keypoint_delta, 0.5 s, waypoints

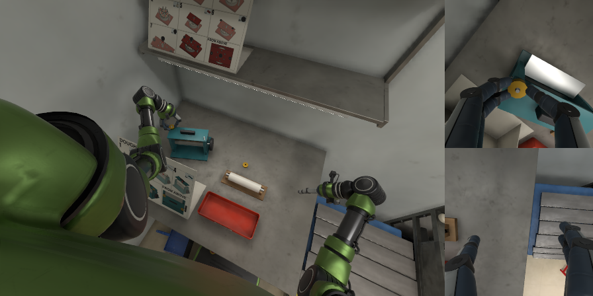R 427 805 260, 8 98 16, 96 -3 -27, 126, tips 0 -75 146, 12 74 147, -12 74 147. L -277 787 644, 0 100 -1, 96 0 27, 20, tips 0 19 144, 12 -19 146, -12 -18 146. Base. Head 26 57. Camera 1808, 0 84 54, 100 0 0

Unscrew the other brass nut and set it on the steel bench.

R500500500499500500499500500 L499498499482500506520501496t500468482i500530487m500528487 B500500500 E499500
